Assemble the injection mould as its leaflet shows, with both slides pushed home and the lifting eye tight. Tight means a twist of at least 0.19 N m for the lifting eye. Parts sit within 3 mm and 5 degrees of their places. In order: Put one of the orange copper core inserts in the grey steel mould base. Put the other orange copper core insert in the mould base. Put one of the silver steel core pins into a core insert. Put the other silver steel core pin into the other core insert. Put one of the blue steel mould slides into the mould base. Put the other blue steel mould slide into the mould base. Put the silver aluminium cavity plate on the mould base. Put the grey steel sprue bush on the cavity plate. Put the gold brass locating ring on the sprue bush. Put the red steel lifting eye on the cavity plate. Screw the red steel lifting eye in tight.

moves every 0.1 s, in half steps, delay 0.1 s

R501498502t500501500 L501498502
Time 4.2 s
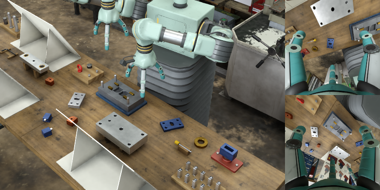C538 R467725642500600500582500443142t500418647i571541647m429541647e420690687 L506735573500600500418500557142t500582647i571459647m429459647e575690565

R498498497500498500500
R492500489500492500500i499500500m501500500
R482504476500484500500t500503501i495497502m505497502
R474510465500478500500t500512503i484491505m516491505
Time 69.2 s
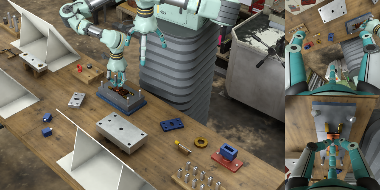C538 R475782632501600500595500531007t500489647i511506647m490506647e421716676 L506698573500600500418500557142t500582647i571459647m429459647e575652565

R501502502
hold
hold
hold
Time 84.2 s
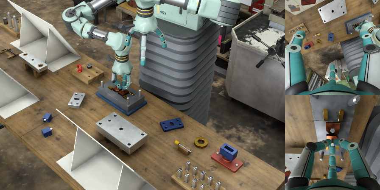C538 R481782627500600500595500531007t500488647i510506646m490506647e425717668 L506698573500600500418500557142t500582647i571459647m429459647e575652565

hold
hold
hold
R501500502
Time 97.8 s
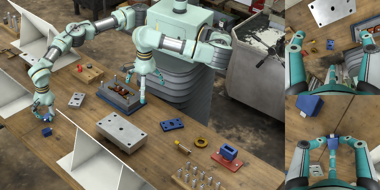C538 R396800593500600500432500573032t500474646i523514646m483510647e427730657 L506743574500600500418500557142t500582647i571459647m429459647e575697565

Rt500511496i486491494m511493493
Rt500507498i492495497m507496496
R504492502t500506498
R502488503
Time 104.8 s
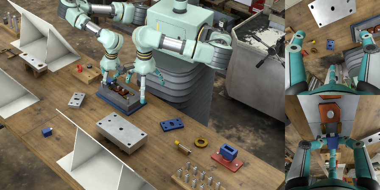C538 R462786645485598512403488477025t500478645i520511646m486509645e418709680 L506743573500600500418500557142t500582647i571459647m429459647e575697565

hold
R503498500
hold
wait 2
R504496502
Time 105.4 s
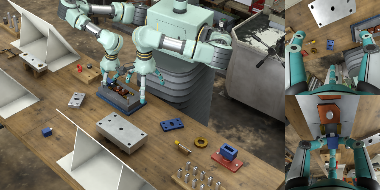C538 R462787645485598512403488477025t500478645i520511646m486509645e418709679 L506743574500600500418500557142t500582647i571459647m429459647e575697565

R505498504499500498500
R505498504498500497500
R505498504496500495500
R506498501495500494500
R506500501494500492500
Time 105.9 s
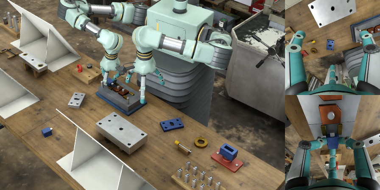C538 R463787645488599510403490477025t500478645i520511646m486509645e418710681 L506743573500600500418500557142t500582647i571459647m429459647e575697565

R504500499491500492500m505497498
R503500500491500492500
R504500502491500492500
R504500502492498493500
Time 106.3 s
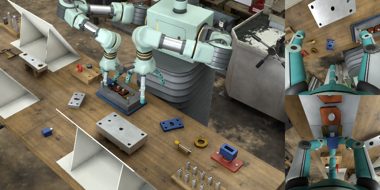C538 R464788645493600505403494478025t500478645i520511646m485509646e416712685 L506743574500600500418500557142t500582647i571459647m429459647e575697565

R504500502492498493500
hold
R503498500496500495500
hold
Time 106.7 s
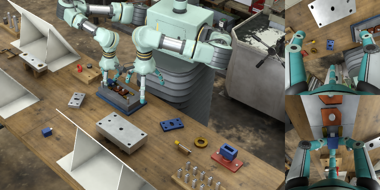C538 R464788644496600502403496477025t500478645i519512646m485509646e415713688 L506743574500600500418500557142t500582647i571459647m429459647e575697565

hold
hold
R504496499
hold
R506496498497500500500
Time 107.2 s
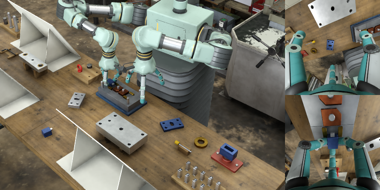C538 R464788644497600501403497477025t500478645i519512646m485509646e415714688 L506743574500600500418500557142t500582647i571459647m429459647e575697565

R508496497496500498500
R509496496
R510496493498498497500
R513496490
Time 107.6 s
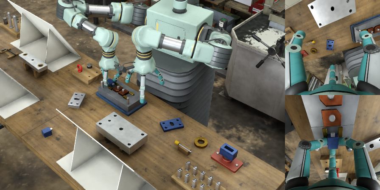C538 R464788644498600500403498477025t500479645i519513646m485509646e414714689 L506743574500600500418500557142t500582647i571459647m429459647e575697565

R513496488
R515494486i489487493m506498497
R515494484
R517494482
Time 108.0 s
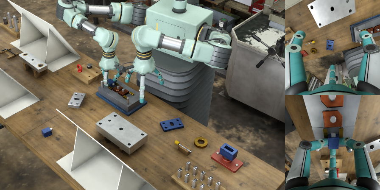C538 R465788644498600501403499476025t500482644i520514646m486511646e415714687 L505743574500600500418500557142t500582647i571459647m429459647e575697565

R517494480t500504498i488490494m508492494
R518498484t500506498i491490495m509493494
R514498485
R515498486i495488496m513493493
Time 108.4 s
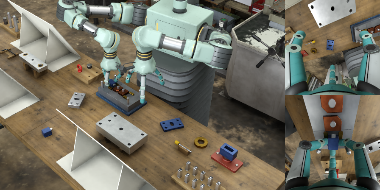C538 R467788642498600501403499477026t500481644i515516645m482511646e415714685 L506743574500600500418500557142t500582647i571459647m429459647e575697565

R515498484
R518498484
Ri493488496m512492494
R516498485
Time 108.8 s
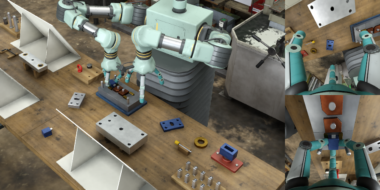C538 R468788641498600500403499477026t500480644i515516645m483512646e416714683 L506743574500600500418500557142t500582647i571459647m429459647e575697565

hold
hold
hold
hold
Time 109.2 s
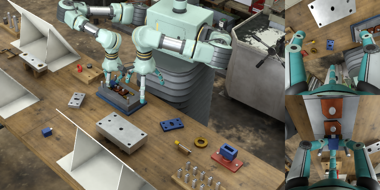C538 R468788641498600500403499477026t500480644i515516645m482512646e416714683 L506743574500600500418500557142t500582647i571459647m429459647e575697565

hold
R510498490t500508497i490487494m514490492
R510498490498498501500t500513494i483483489m521486487
R510500487t500514493m521486486
R510500487498496501500
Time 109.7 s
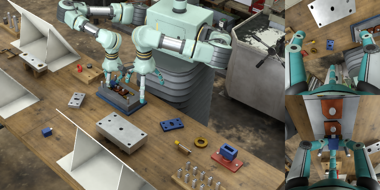C538 R468788640498600500403498476025t500481644i515516645m483511646e416714682 L506743574500600500418500557142t500582647i571459647m429459647e575697565

R512498486i483482489
R512498486
R512498486497498500500
R510498487
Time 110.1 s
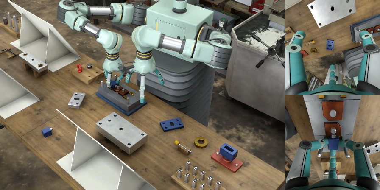C538 R469788640498600501403498475025t500481644i514517644m482511646e417714681 L506743574500600500418500557142t500582647i571459647m429459647e575697565

R510498487497498500500
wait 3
R509498488t500516492i481480486m525485483
R510498487t500517491i480480485m526484482
hold
R511498484497498500500
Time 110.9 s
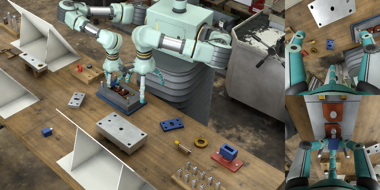C538 R469788639498600501404498474025t500481644i514517644m482511646e417714680 L506743574500600500418500557142t500582647i571459647m429459647e575697565

R512498483
hold
R512498483497498500500
R514498482
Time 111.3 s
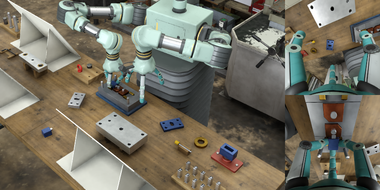C538 R469788639498600501404499473025t500481644i513517644m482511646e417714680 L505743574500600500418500557142t500582647i571459647m429459647e575697565

hold
hold
hold
R508498487
R504498492
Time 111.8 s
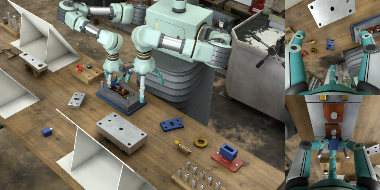C538 R469788639498600501404499472025t500482644i513517644m482511646e417714679 L505743574500600500418500557142t500582647i571459647m429459647e575697565

R499498496
R497498500t500513494i484484490m521487488
R497498500t500505498i494495497m507496497
R497498500t500499500i500501500m499501500
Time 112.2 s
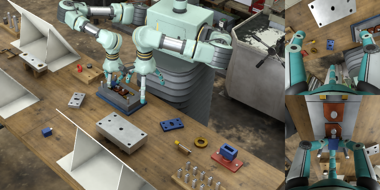C538 R469788639499600500404499472025t500480644i514517644m482510646e416714682 L506743573500600500418500557142t500582647i571459647m429459647e575697565

Rt500498500i501502500m498502500
Rt500498500i502502500m497502500
R500500500t500497500i504502500m496503500
Rt500490501i510501501m492505500
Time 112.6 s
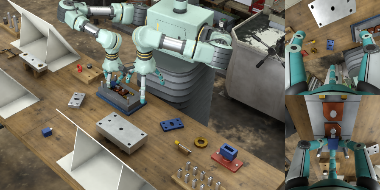C538 R469788639499600500404499472032t500477644i516519644m479513646e416714683 L506743573500600500418500557142t500582647i571459647m429459647e575697565

Rt500488502i511499502
Rt500487502i509501502
Rt500490502i509500502
Rt500499501i509499502
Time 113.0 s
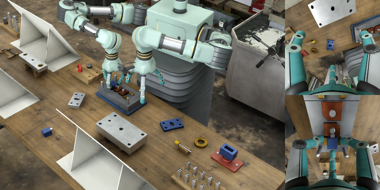C538 R468788639499600499404498472050t500464646i523518645m472517646e416714683 L506743574500600500418500557142t500582647i571459647m429459647e575697565

Rt500503500i510499502
Rt500504500i503499501m499500501
R501494502i499499500
R501488502
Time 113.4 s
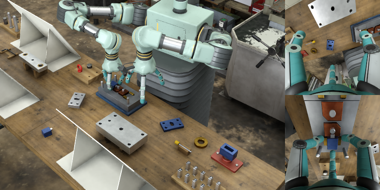C538 R468788639499600499404498472052t500466647i531517647m471517647e416714683 L506743573500600500418500557142t500582647i571459647m429459647e575697565

R501480502t500501500i498500500
R501474502
R503466500
R503460500500502500500
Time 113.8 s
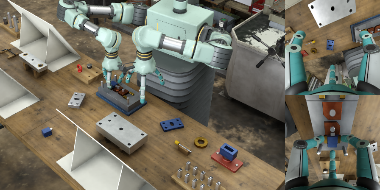C538 R468784639499600499404498472051t500467646i529517647m471517647e416712684 L506743574500600500418500557142t500582647i571459647m429459647e575697565

R503456500500506500500
R502458503501508502500
R502462503500512500500
R504468502500512500500t500498500i501501500m499501500
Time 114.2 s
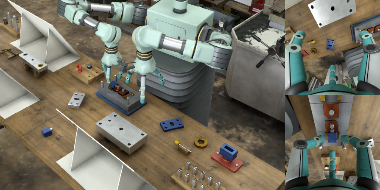C538 R468778639498600500403498476051t500467646i529517647m471517647e417708685 L506743574500600500418500557142t500582647i571459647m429459647e575697565

R503474500500512500500
R502480499500510500500
R502486499
R501492502
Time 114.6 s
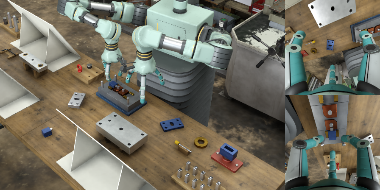C538 R468774639498600500402498482054t500465647i530518647m470518647e417706685 L506743573500600500418500557142t500582647i571459647m429459647e575697565

hold
hold
hold
R500498500500504500500
R498496497500512500500
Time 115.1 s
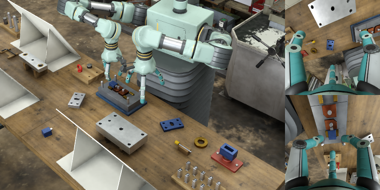C538 R468774639499600500402498483054t500465647i530518647m470518647e417706686 L506743574500600500418500557142t500582647i571459647m429459647e575697565

R492494493500520500500
R488494491500528500500
R483492488500536500500
R481492484500542500500
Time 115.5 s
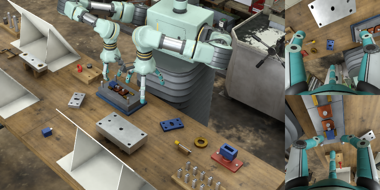C538 R466773638499600500400499497054t500465647i530518647m470518647e417706686 L506743574500600500418500557142t500582647i571459647m429459647e575697565

R478492481498546501500
R477492482500548500500
R478492484500548500500
R480492483500548500500
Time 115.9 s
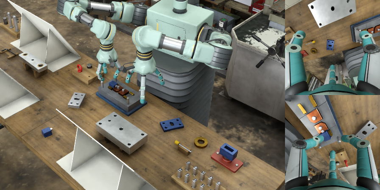C538 R462772635499600500403499524054t500465647i530518647m470518647e417707687 L506743573500600500418500557142t500582647i571459647m429459647e575697565

R480492483498548501500
R478492481498548501500
R478492481500548500500
R478492481500546500500
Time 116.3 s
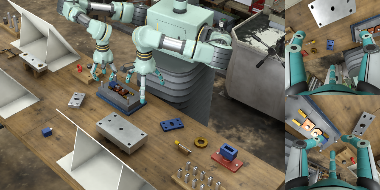C538 R458772631499600500413499550054t500465647i530518647m470518647e416708687 L506743574500600500418500557142t500582647i571459647m429459647e575697565

R478494481500546500500
R477494482498546501500
R478496481498548501500
R478496481498548501500
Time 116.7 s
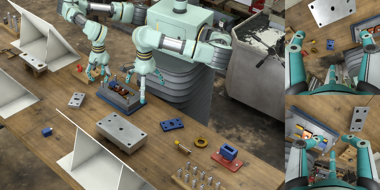C538 R454771628499600501430499571054t500465647i530518647m470518647e416709687 L506743573500600500418500557142t500582647i571459647m429459647e575697565

R480496480500548500500
R480496480499548498500
R479496478499548498500
R479498478497548500500
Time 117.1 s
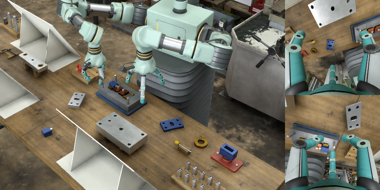C538 R450771625500600500452500588054t500465647i530518647m470518647e416710686 L506743573500600500418500557142t500582647i571459647m429459647e575697565

R479498478498546501500
R480500477498546501500
R479500478498548501500
R479500478497548500500
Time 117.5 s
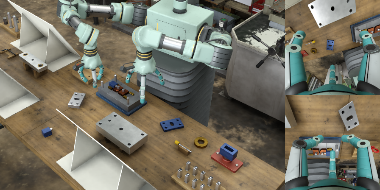C538 R447771621500600500478500598054t500465647i530518647m470518647e416711684 L506743574500600500418500557142t500582647i571459647m429459647e575697565

R479500478497548500500
R479500478497548500500
R479500478497548500500
R479500478497548500500
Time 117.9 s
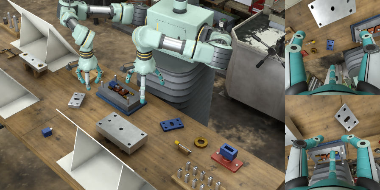C538 R442771617500600498506502600054t500465647i530518647m470518647e416713683 L506743574500600500418500557142t500582647i571459647m429459647e575697565

R479502478496546501500
R479502478496546501500
R478502477497546502500
R478502477497548502500
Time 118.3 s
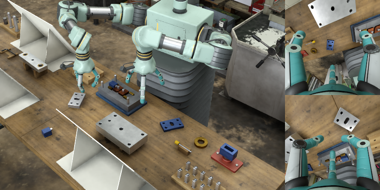C538 R438772613499600496532504595054t500465647i530518647m470518647e416715682 L506743574500600500418500557142t500582647i571459647m429459647e575697565

R476504475498548501500
R479504476496548501500
R478504474496548501500
R478504474496548501500
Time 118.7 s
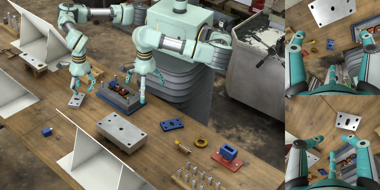C538 R434773608497600495557505582054t500465647i530518647m470518647e417716679 L506743573500600500418500557142t500582647i571459647m429459647e575697565

R479504476497546502500
R479504476497544502500
R487502482497532502500
hold
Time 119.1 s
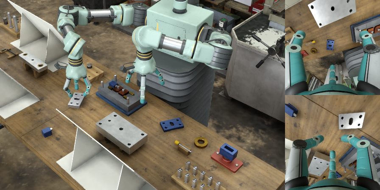C538 R430774604495600495576507565054t500465647i530518647m470518647e418718676 L506743573500600500418500557142t500582647i571459647m429459647e575697565

hold
hold
hold
R494500495500514500500
R486502485498530501500
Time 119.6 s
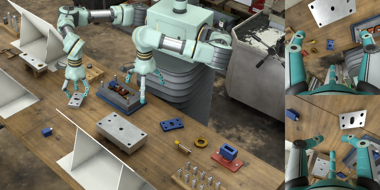C538 R430774604495600494578508563054t500465647i530518647m470518647e418718676 L506743574500600500418500557142t500582647i571459647m429459647e575697565

R482502479498544501500
R479502476498548501500
R479504476498548501500
R478504474498548501500
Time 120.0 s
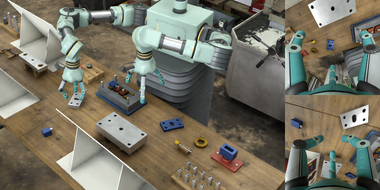C538 R427775600493600495590508543054t500465647i530518647m470518647e419719672 L506743573500600500418500557142t500582647i571459647m429459647e575697565

R478506474497548502500
R478506474496548501500
R478506474496548501500
R478504474497548500500
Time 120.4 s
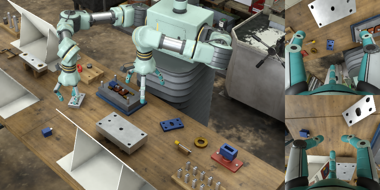C538 R423777596492600496598509516054t500465647i530518647m470518647e421721668 L506743573500600500418500557142t500582647i571459647m429459647e575697565

R477502472497546500500
R477502472494546499500
R476504471492546499500
R476504471492548499500
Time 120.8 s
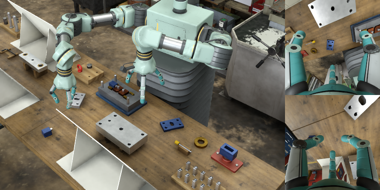C538 R418778591491600496599508489054t500465647i530518647m470518647e423723664 L506743573500600500418500557142t500582647i571459647m429459647e575697565

R474504469492546499500
R474504469490546500500
R476504471487546500500
R478506471487546500500
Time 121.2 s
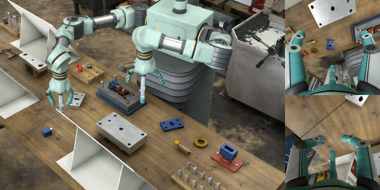C538 R414779585491599493592506462054t500465647i530518647m470518647e425725660 L506743573500600500418500557142t500582647i571459647m429459647e575697565

R480508470487544500500
R479508468487544502500
R480508470487544502500
R478506471487544502500
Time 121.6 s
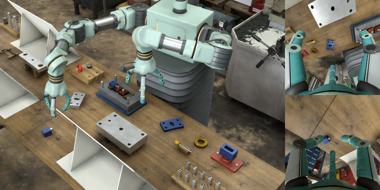C538 R410781580488599489579503439054t500465647i530518647m470518647e428728656 L506743574500600500418500557142t500582647i571459647m429459647e575697565

R478506471487544502500
R480508473487544502500
R480510477487546502500
R483510480488546501500
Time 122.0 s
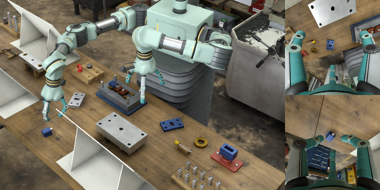C538 R406782575484598485561498421054t500465647i530518647m470518647e431730652 L506743573500600500418500557142t500582647i571459647m429459647e575697565

R482512483490544503500
R485514484491544502500
R486520485490544500500
R489524488490544497500
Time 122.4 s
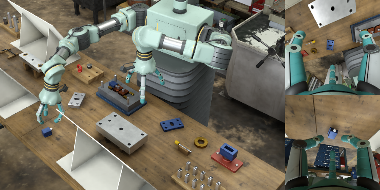C538 R402785571479597485539494408054t500465647i530518647m470518647e434732648 L506743573500600500418500557142t500582647i571459647m429459647e575697565

R490528493490540497500
R492530496490534497500
R496528501493526498500
R498522501494518499500
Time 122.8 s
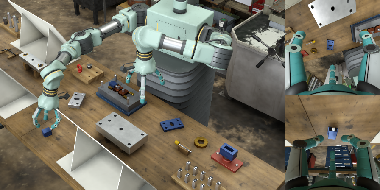C538 R400790569478596485517488402054t500465646i530518647m470518647e436735646 L506743573500600500418500557142t500582647i571459647m429459647e575697565

R500510503497510500500
hold
R504498505
hold
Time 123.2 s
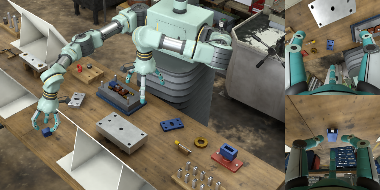C538 R399792569477596485510487401054t500465647i530518647m470518647e437736645 L506743573500600500418500557142t500582647i571459647m429459647e575697565

hold
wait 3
R503496508
hold
hold
